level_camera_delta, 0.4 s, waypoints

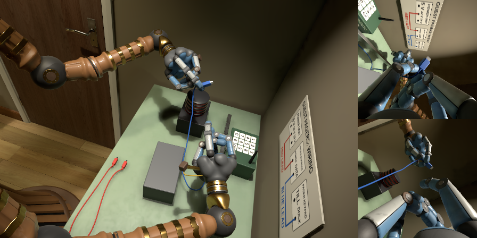R 178 581 527, -6 -21 97, 91 -40 -3, 0, tips 0 35 115, 22 0 179, 0 -7 140, -24 0 181. L 136 509 656, 55 9 -83, 69 -61 39, 0, tips 0 -34 114, 10 2 177, 0 8 139, -10 2 177. Base. Camera 832, 9 72 69, 99 -13 0

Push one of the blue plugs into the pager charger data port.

R508506466t500498504i500500500m500494490r501500498 L500435535521496484500t500501505i490500494m500505491r511500493 B500500500
